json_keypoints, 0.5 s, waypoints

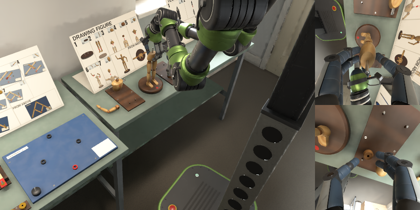R 492 -249 53, 0 0 -100, 33 -94 0, 36, tips 0 -27 145, 12 26 147, -12 26 146. L 531 -128 197, -1 0 -100, 99 -17 -1, 30, tips 0 25 145, 12 -23 146, -12 -23 147. Base. Camera -132 820 990, 39 -60 -70, -81 -59 6
{"right": {"points": [491.9, -249.4, 173.3, 482.3, -222.8, 53.3, 500.9, -276.1, 53.3], "thumb": [0.0, -27.5, 145.3], "index": [11.5, 26.3, 146.9], "middle": [-11.5, 25.8, 146.3]}, "left": {"points": [532.1, -128.1, 317.2, 555.7, -132.4, 196.9, 506.2, -123.7, 197.4], "thumb": [0.0, 24.5, 144.6], "index": [11.5, -22.8, 146.5], "middle": [-11.5, -23.0, 146.6]}, "base": [0.0, 0.0, 0.000]}

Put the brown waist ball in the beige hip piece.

{"right": {"points": [491.5, -250.3, 144.4, 484.3, -228.2, 24.4, 499.9, -271.8, 24.4], "thumb": [0.0, -22.5, 145.3], "index": [11.5, 20.3, 146.9], "middle": [-11.5, 21.8, 146.3]}, "left": {"points": [531.8, -128.2, 307.9, 548.1, -131.2, 187.7, 513.3, -125.2, 188.0], "thumb": [0.0, 7.2, 138.9], "index": [11.5, -8.8, 142.4], "middle": [-11.5, -8.8, 142.4]}, "base": [0.0, 0.1, 0.000]}
